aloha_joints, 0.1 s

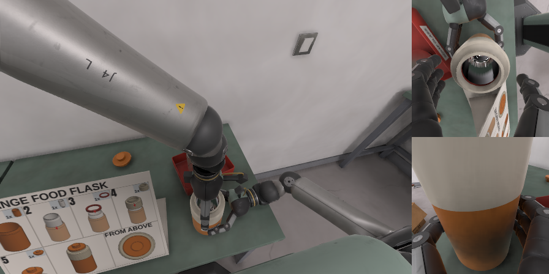R joints -5 46 -22 107 -59 34 102, 329 -76 64, -4 100 -9, 100 4 0, 94, tips 0 -59 145, 23 52 147, 0 53 146, -23 53 147. L joints 140 -11 -121 121 -31 24 -157, 327 -75 183, 0 0 -100, -95 31 0, 119, tips 0 69 145, 23 -68 146, 0 -67 146, -23 -67 147. Torso joints 731. Base. Camera 132 -23 657, 66 -17 -73, -25 -97 0
[2.448, -0.191, -2.115, 2.111, -0.541, 0.420, -2.745, 0.94, 0.000, 0.069, 0.145, 0.023, -0.068, 0.146, 0.000, -0.067, 0.146, -0.023, -0.067, 0.147, -0.084, 0.805, -0.389, 1.865, -1.027, 0.585, 1.783, 0.75, 0.000, -0.059, 0.145, 0.023, 0.052, 0.147, 0.000, 0.053, 0.146, -0.023, 0.053, 0.147, 0.731, 0.000, 0.000, 0.000]

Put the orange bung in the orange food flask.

[2.501, -0.107, -2.151, 2.090, -0.544, 0.514, -2.731, 0.86, 0.000, 0.064, 0.145, 0.023, -0.062, 0.146, 0.000, -0.061, 0.146, -0.023, -0.063, 0.147, -0.083, 0.805, -0.387, 1.867, -1.027, 0.583, 1.788, 0.63, 0.000, -0.026, 0.144, 0.023, 0.036, 0.147, 0.000, 0.035, 0.146, -0.023, 0.035, 0.147, 0.730, 0.000, 0.000, 0.000]
